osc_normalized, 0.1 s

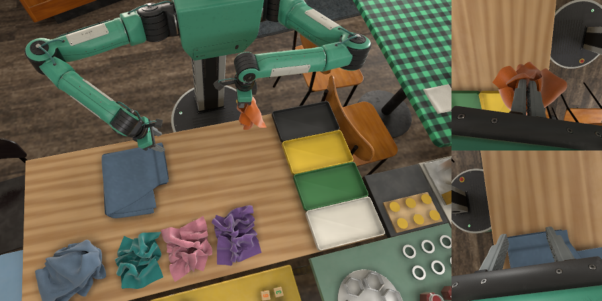R 469 -326 198, 0 42 -91, 100 0 0, 60. L 442 6 313, 0 0 -100, -98 18 0, 3. Base. Camera 1034 -239 1293, -39 13 -91, 25 97 3

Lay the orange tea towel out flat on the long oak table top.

[-0.004, 0.035, 0.013, 0.101, -0.003, 0.000, -0.09, 0.000, 0.000, 0.000, 0.000, 0.000, 0.000, 0.93, 0.000, 0.000, 0.000]
